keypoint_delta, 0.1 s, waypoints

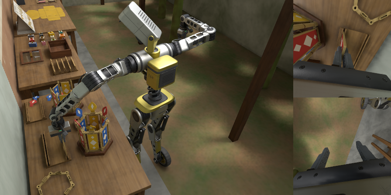R 346 870 1845, 0 100 0, -62 0 -79, 77. L -439 1077 890, 0 100 0, -90 0 -43, 5. Base. Camera 1233, 3 63 77, 100 -5 0

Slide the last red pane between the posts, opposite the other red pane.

R500501500501500499501500499 L500495500505500502495500498 B500500501
